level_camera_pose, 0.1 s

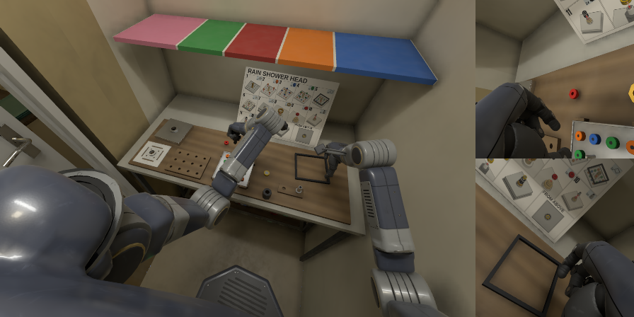R 316 537 377, 0 100 0, 19 0 98, 43, tips 15 4 123, 15 80 113, 6 44 75, -10 40 66, -22 39 60. L -2 563 501, -32 94 -13, 37 0 -93, 13, tips 16 -27 124, 15 -67 126, 6 -43 74, -10 -40 66, -21 -39 60. Camera 689, 0 80 61, 100 0 0
R579634344500600500519500598043t500500500i500500500m500500500r500500500l500500500 L499641375468594487537500407013t500500500i500500500m500500500r500500500l500500500

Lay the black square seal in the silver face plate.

R579637345500600500519500598029t500511484i501490495 L490637376469594487536499407013
